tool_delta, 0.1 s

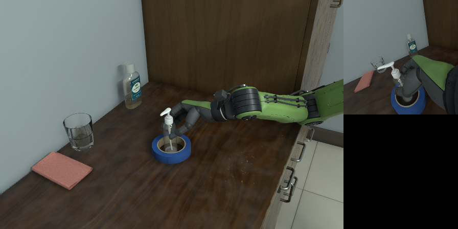R -26 520 721, -74 59 -31, -42 -6 91, 30, tips 16 25 124, 21 69 125, 4 70 125, -12 65 121. Camera 596, -2 55 84, 100 4 0

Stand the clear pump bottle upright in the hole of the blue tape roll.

R499500501500500500503t500498500i500502500m500502500r500502500
